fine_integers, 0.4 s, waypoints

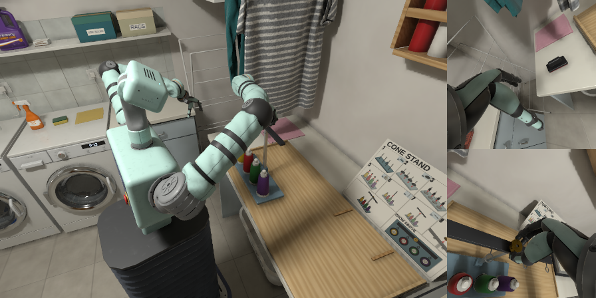R 533 16 318, 0 0 -100, 80 -60 0, 25, tips 13 20 104, 20 58 106, 5 56 105. L 382 443 227, 0 0 -100, -94 -34 1, 81, tips 13 10 103, 18 -89 104, 3 -90 105. Base. Camera -52 -673 861, 38 70 -60, 86 -51 -6
53259,1603,31846,28084,14047,16,2511,1285,1972,10419,2021,5845,10588,493,5641,10512,38166,44326,22726,25710,-17956,-12,8060,1270,1037,10330,1782,-8903,10426,340,-8953,10525,0,0,0

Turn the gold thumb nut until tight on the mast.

53207,1616,31934,20228,24052,-1,3357,1285,1672,10419,2022,6245,10488,494,6235,10508,38224,44342,22677,25766,-18009,34,8060,1268,1029,10332,1784,-8900,10427,340,-8949,10526,-28,-32,-10
